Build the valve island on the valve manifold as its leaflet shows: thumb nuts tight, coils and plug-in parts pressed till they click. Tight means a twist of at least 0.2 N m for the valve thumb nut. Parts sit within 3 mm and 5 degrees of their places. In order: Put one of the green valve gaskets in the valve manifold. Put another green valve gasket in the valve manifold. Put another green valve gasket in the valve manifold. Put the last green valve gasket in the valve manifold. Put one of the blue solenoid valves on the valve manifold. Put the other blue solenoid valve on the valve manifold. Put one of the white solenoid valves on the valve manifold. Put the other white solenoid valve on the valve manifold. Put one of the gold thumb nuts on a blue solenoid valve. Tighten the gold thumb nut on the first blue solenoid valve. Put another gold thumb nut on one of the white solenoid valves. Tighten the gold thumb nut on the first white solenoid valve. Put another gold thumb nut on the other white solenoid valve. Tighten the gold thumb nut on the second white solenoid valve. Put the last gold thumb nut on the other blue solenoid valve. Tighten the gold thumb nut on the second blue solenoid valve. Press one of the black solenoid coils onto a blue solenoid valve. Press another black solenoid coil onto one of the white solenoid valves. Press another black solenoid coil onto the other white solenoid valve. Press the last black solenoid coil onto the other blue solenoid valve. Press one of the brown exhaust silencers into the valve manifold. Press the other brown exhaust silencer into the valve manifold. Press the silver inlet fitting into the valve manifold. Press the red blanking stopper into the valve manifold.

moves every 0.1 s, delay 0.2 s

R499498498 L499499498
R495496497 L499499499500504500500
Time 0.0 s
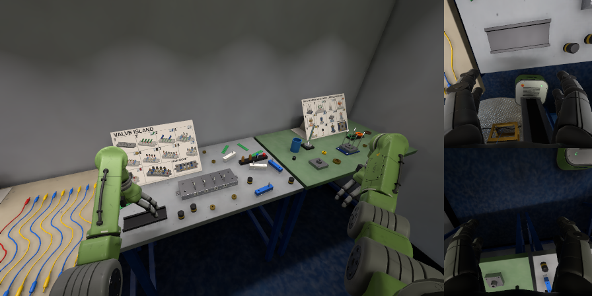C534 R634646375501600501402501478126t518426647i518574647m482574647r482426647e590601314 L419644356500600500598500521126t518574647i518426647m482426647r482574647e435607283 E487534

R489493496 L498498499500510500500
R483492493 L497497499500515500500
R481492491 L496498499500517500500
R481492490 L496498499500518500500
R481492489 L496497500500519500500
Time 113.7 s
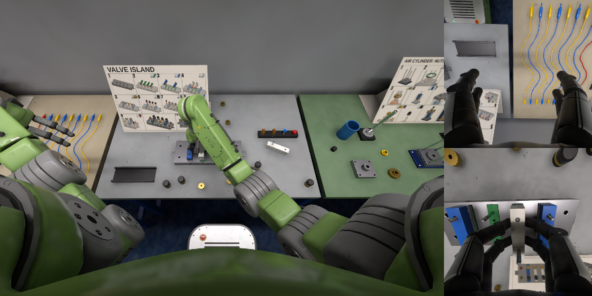C562 R478675340501600500400501499015t518485646i518516646m482516646r482485646e523626280 L356627325500600500400500501126t518574647i518426647m482426647r482574647e412591278 E500562

R501504499i499458471m499458472r499541474
R501504499
R501504498
R501504498
R502504498t501528484i499461473m499461474r499539475
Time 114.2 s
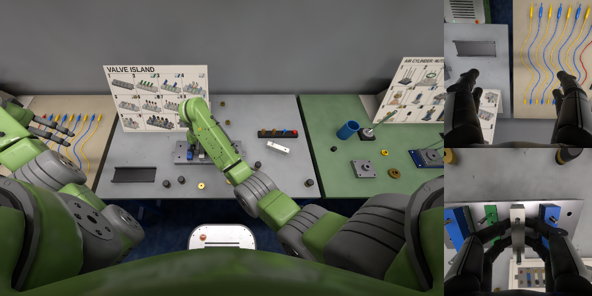C562 R478678340501600500400501500015t518485646i518516646m482516646r482485646e523627279 L356627325500600500400500501126t518574647i518426647m482426647r482574647e412591278 E500562

R501499499500500500500
R501499499
hold
hold
Rt499528484i500461474r500539474
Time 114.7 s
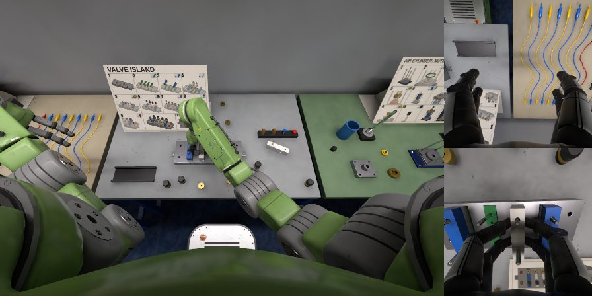C562 R478678341501600501400501500013t519486645i518515645m482514645r482485646e523627279 L356628325500600500400500501126t518574647i518426647m482426647r482574647e412591278 E500562

hold
Rt499524487i500465479m500466480r500535479
Rt500511495i500484493m500484493r500516493
Rt501500500i500499500m500499500r500501500
R502500499t501500500i500500499m500499500r500499500
R502500499t500500499i500500499m500500499
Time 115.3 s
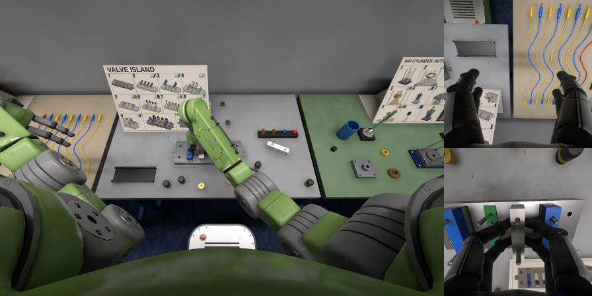C562 R478678341501600501400501500014t519485645i518515646m482515646r482485646e523627279 L356627325500600500400500501126t518574647i518426647m482426647r482574647e412591278 E500562

R501494499t500498500i500501500m500501500r500499500
R501487498t500496500i500504500m500504500r500496500
R502476498t499492500i500507500m500508500r500492500
R503466499500499500500t499491500i500508500m500508500r500492500
R508469500500497500500t499496501i500505501m500505501r500495501
R515478500500494500500i500502501r500499500
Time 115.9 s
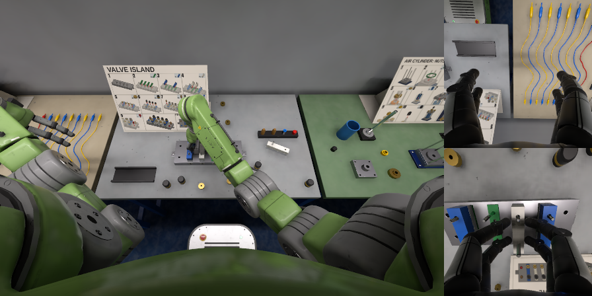C562 R478672340501600501400501500025t519479646i518520646m482520646r482480646e523625279 L356627325500600500400500501126t518574647i518426647m482426647r482574647e412591278 E500562

R526488500499490499500
R537495501499487499500
R548498503500483500500
R557499504500479500500
R562501503500477499500
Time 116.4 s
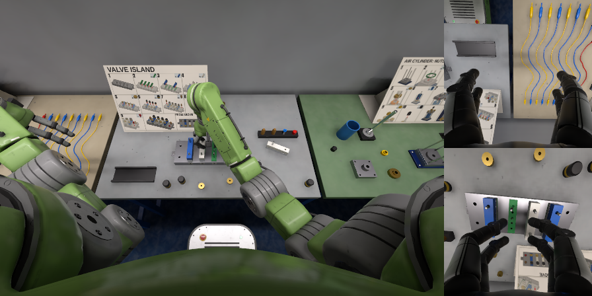C562 R489662341501600501401501485034t518475647i518525647m482525647r482475646e528622278 L356628325500600500400500501126t518574647i518426647m482426647r482574647e412591278 E500562

R563502503500476499500
R562502504500476499500
R563503504500477499500
R563504504499477499500
R562505504500477499500
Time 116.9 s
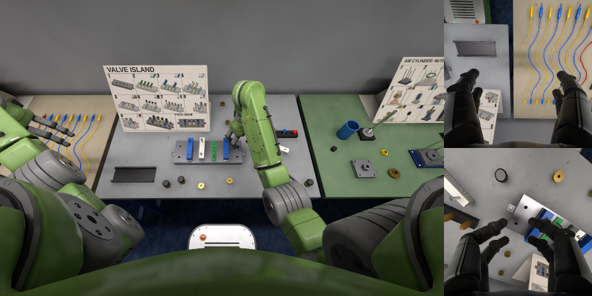C562 R521662343500600502416501445034t518475647i518525647m482525647r482475646e541621272 L355627325500600500400500501126t518574647i518426647m482426647r482574647e411591278 E500562

R559506504500478499500
R556507504500479499500
R547509503500483499500
R536512501501487499500
R523511501501492499500
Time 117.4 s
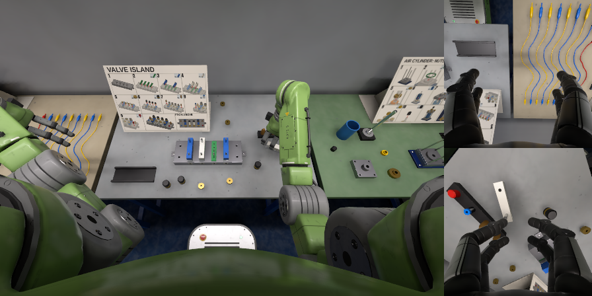C562 R554666346499600501446500416034t518475647i518525647m482525647r482475646e550619271 L355627325500600500400500501126t518574647i518426647m482426647r482574647e411591278 E500562

R511508500500496499500
R504505499
R502503499
hold
R501501499
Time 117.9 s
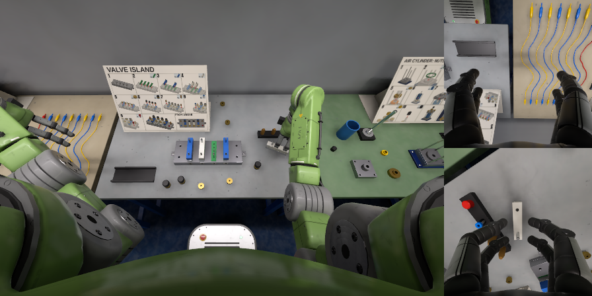C562 R564671346500600501458500409034t518475647i518525647m482525647r482475646e553620271 L355627325500600500400500501126t518574647i518426647m482426647r482574647e411591278 E500562

hold
hold
hold
R501506499501499500500e500500499
R501513499
